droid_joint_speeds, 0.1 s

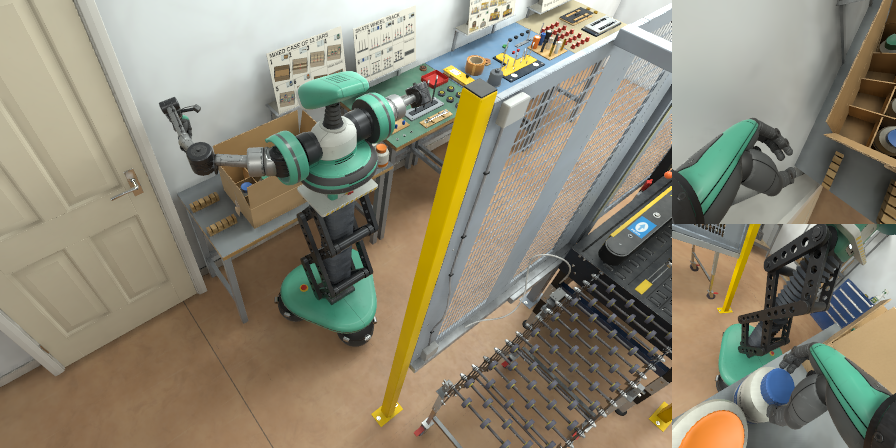R joints 51 81 -92 92 123 -68 -128, 242 -382 118, -4 4 -100, -49 87 6, 57, tips 15 12 124, 24 84 125, 6 85 125, -10 40 65, -21 39 59. L joints 89 58 -82 67 94 -74 -22, 560 391 383, -22 13 -97, -84 48 26, 17, tips 15 -31 124, 24 -62 125, 6 -63 125, -10 -40 66, -21 -39 59. Torso joints 382. Base. Camera -1116 808 1765, 51 -37 -78, -58 -81 1

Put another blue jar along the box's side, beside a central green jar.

[-0.01, -0.01, 0.00, -0.02, 0.00, 0.01, -0.01, 0.50, 0.002, 0.094, 0.001, -0.002, -0.059, 0.000, 0.000, -0.055, -0.002, 0.000, 0.000, -0.023, 0.000, -0.008, -0.014, 0.00, 0.00, 0.00, -0.01, 0.00, 0.00, 0.00, 0.82, 0.000, 0.000, 0.000, 0.000, 0.000, 0.000, 0.000, 0.000, 0.000, 0.000, 0.000, 0.000, 0.000, 0.000, 0.000, 0.000, 0.000, 0.000, 0.00]
